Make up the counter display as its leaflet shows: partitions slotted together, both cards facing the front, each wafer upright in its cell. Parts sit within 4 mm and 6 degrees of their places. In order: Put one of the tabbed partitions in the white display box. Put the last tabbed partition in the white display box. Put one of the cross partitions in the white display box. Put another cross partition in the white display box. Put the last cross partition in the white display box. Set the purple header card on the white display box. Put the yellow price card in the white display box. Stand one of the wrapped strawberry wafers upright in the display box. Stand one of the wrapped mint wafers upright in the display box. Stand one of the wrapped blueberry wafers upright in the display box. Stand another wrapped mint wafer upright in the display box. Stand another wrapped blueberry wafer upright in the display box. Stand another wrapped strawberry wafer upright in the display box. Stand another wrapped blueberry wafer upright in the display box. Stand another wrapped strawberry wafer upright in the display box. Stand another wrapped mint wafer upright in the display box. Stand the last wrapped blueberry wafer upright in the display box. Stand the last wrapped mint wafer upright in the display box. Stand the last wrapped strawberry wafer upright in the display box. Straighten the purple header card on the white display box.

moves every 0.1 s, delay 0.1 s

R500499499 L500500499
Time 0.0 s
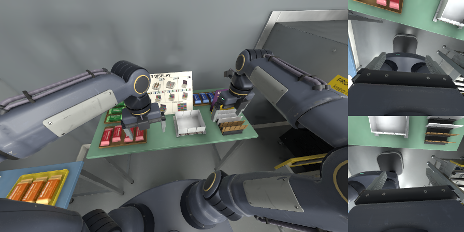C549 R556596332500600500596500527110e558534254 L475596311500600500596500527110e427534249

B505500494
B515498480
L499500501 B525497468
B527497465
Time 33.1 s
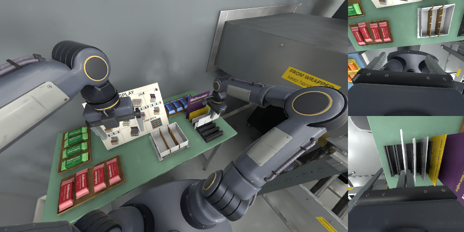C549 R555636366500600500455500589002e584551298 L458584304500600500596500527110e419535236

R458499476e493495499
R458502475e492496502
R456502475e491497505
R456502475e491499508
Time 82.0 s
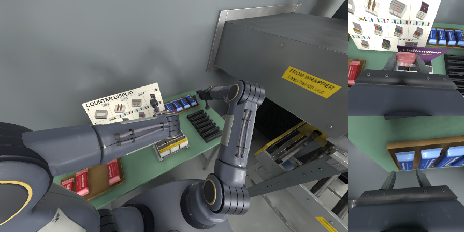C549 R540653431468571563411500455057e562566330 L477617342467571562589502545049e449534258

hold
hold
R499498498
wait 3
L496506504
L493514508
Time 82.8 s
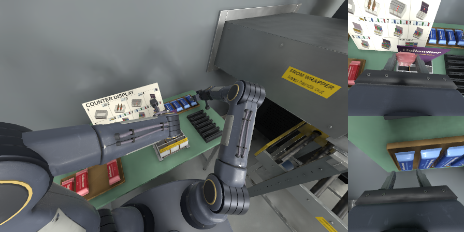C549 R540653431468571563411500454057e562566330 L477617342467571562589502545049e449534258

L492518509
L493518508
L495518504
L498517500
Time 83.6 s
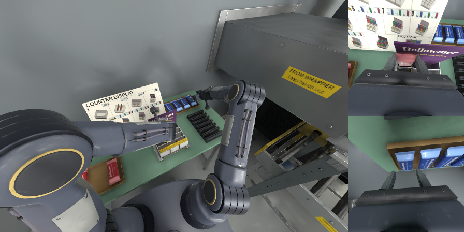C549 R540653431468571563411500454057e562566330 L473633347467571562589502545049e457537266

L500516499501497500500
L499515499500497500500
L499512499500498500500
L499508499500498500500
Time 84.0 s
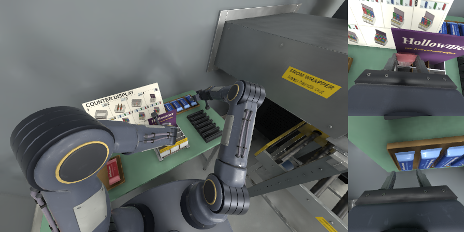C549 R540653431468571563411500454057e562566330 L473640347465571561587501549049e462540270

L499504498
hold
hold
hold
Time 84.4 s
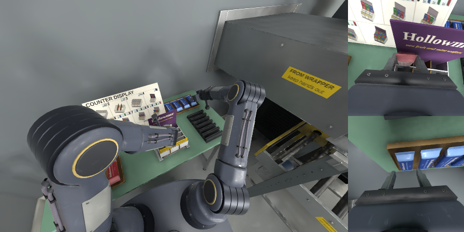C549 R539653431468571563411500454057e562566330 L473643347464571561586501550049e464541271

L500499499500500500510
L500499499500500500503
hold
L499498499
L499493499
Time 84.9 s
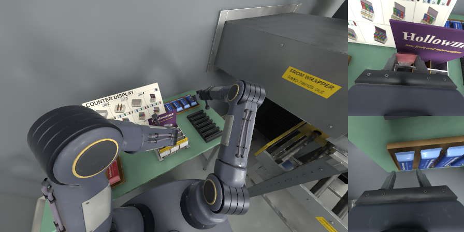C549 R540653431468571563411500454057e562566330 L473643347464571560586502550052e464541271

L499485499
L499479499
L499477498
L499478498
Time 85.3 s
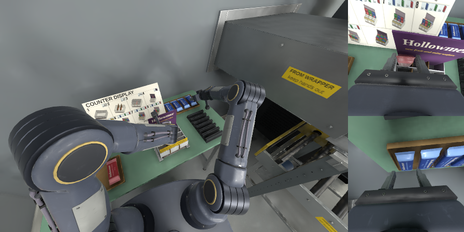C549 R539653431468571563411500454057e562566330 L473637347464571561586501550052e461539269

L500478499
L497483495498500498504
L491491488494499496500
L480500479488498491500
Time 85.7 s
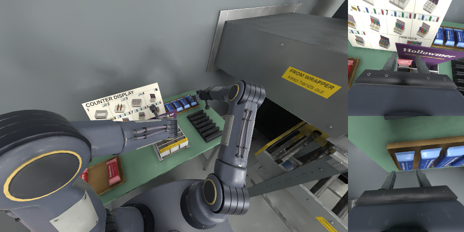C549 R540653431468571563411500454057e562566330 L473629346464571560587501550052e455536264

L470505469482496486500
L459508464478493482500
L453510464476490480500
L449511467475486480500
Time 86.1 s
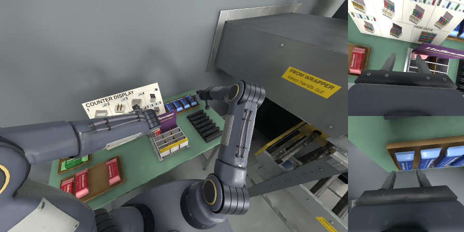C549 R539653431468571563411500454057e562566330 L461630334477590538583498556056e436534258

L447511472477483482500
L445511478478482484500
L443511483480481486500
L444511488483480489500
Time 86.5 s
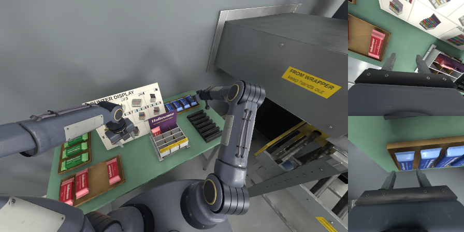C549 R540653431468571563411500454057e562566330 L438635323499600501567500574056e423536256

L443511492485479490500
L444511496487478491500
L444511499489478493500
L444511501492478493500
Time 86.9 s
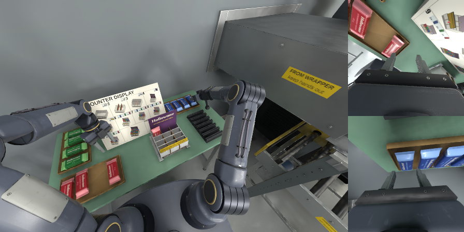C549 R540653431468571563411500454057e562566330 L413640319520596480540510591056e415542265

L444511502495478493500
L444511503497478493500
L444511504499477492500
L444511504502477491500
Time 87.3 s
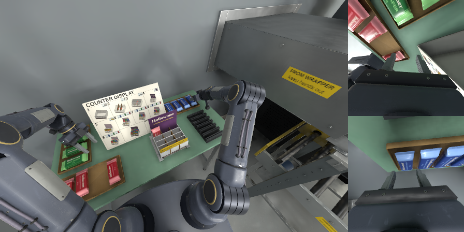C549 R540653431468571563411500454057e562566330 L388645321537591481509516598056e404552275

L443511503505477490500
L445510501508478489500
L444510500511477488500
L451508498512480489500
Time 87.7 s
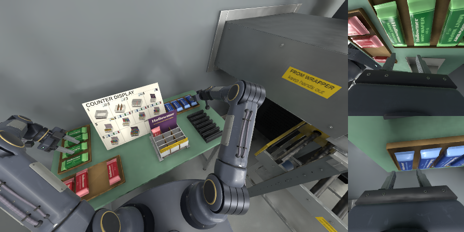C549 R540653431468571563411500454057e562566330 L363650322554584503477512597056e388568277

L460506496511483491500
L473503497509488494500
L484501498506493496500
L494500499503497498500
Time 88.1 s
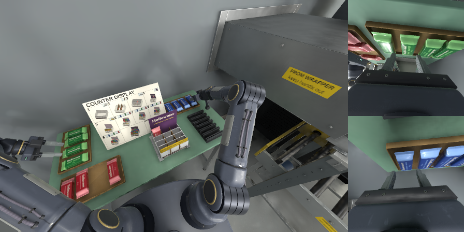C549 R540653431468571563411500454057e563566330 L345653322562573530454502589056e375584271

hold
L500499500
hold
L501499499
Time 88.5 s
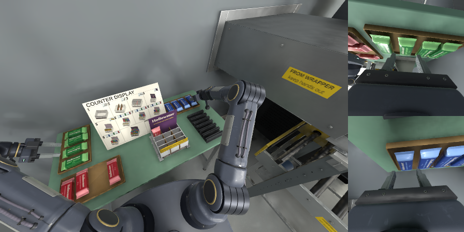C549 R540653431468571563411500454057e562566330 L343653322562571534452501588056e373586270

hold
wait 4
L502499500
hold
hold
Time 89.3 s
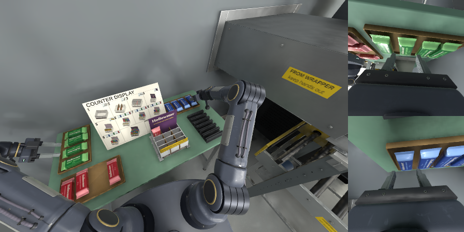C549 R540653431468571563411500454057e563566330 L343653322562571534452501588056e374586270

hold
L504507500501500500500
L507516501501499500500
L507520501
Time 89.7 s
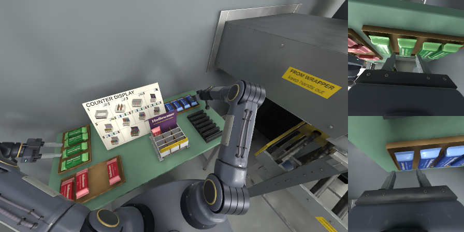C549 R540653431468571563411500454057e562566330 L344656322562571534452500588056e374586270

L504520501
L502518500
L501514499500500500486
L501507499
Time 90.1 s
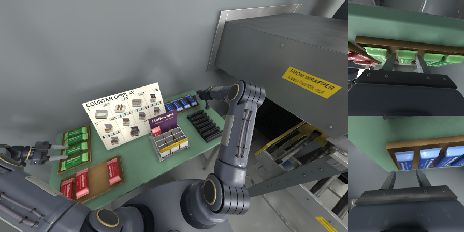C549 R540653431468571563411500454057e563566330 L345663323562570535451500587056e373589271

hold
hold
hold
hold
L501496499
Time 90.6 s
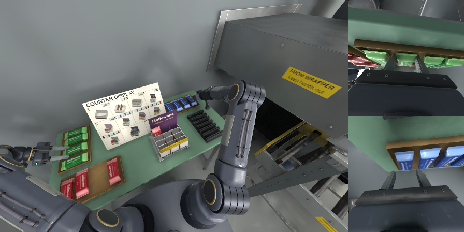C549 R540653431468571563411500454057e563566330 L345666323562571534451500587049e373590271

L501483499501500500490
L502471499
L510472499499503501500
L520481498497507503500
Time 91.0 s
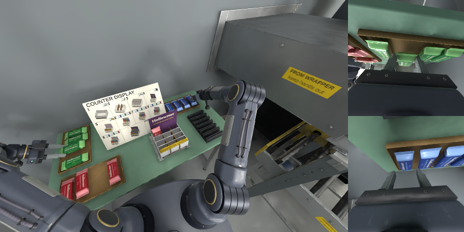C549 R540653431468571563411500454057e563566330 L346658322562571535451499587049e374586270

L535481499496511504500
L547478498496515506500
L555475498497518507500
L556475498498519507500
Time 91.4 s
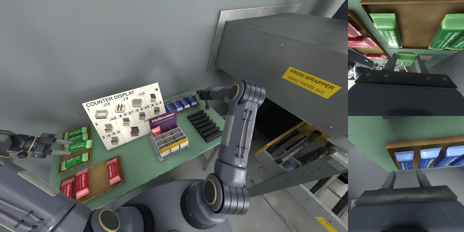C549 R540653431468571563411500454057e562566330 L363649322561577519469501595049e383570271

L556475499499520507500
L556476499500520507500
L556477500502519507500
L558477502505520507500
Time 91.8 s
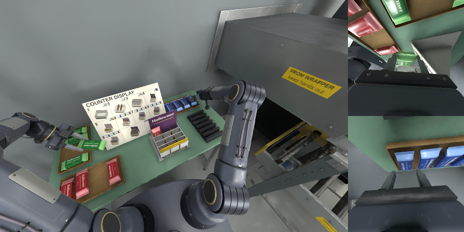C549 R540653431468571563411500454057e562566330 L387639322555584501498500600049e397554268

L558477503507520508500
L557478504508519508500
L555479506510518509500
L555480508513518510500
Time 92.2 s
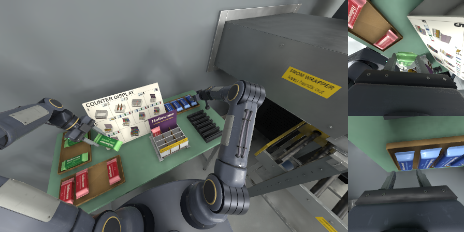C549 R540653431468571563411500454057e562566330 L412629324543590496528491596049e409543260

L557480510515518511500
L556482511516517513500
L556483513518517515500
L556484515519516516500
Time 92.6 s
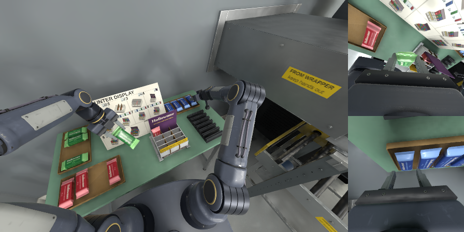C549 R540653431468571563411500454057e562566330 L437621329525596509556478580049e417538251

L555485517519515518500
L554485518519513521500
L555485519519512523500
L553485520518510524500
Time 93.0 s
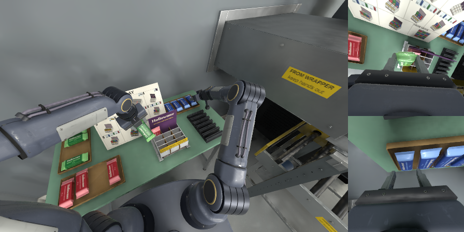C549 R540653431468571563411500454057e562566330 L459616336504595530576478561049e424535251

L552486520516508525500
L548487519515506524500
L539489515512504520500
L527492510508502514500
